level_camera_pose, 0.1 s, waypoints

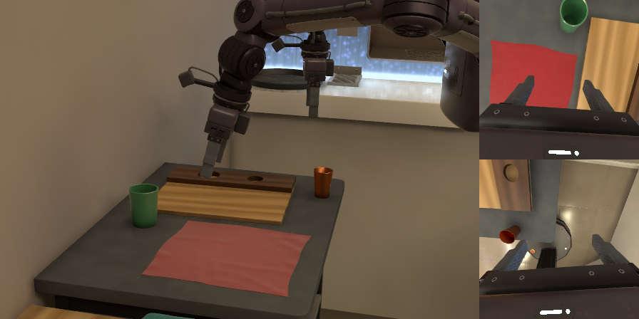R 181 372 1592, 0 100 0, 5 0 100, 110. L -43 398 1220, -25 97 6, 17 -2 98, 83. Base. Camera 543, 1 30 95, 100 -2 0
R545593648500600500505500600110 L489599555475597506517498598083 B500500500

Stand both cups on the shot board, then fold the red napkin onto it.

L467604563459590512526499597083
